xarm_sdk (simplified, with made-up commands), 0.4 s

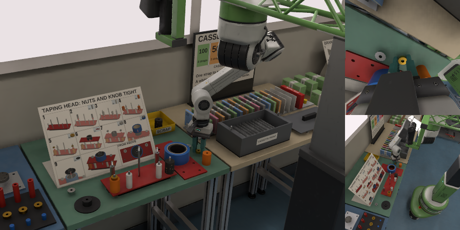R 588 -74 23, 0 0 -100, -79 -61 0, 23. Base. Camera -572 830 931, 74 -49 -46, -54 -84 4
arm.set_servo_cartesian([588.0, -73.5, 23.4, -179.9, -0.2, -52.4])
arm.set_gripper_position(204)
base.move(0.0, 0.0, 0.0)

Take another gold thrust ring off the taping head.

arm.set_servo_cartesian([587.9, -74.1, 15.0, -179.9, -0.2, -52.3])
arm.set_gripper_position(339)
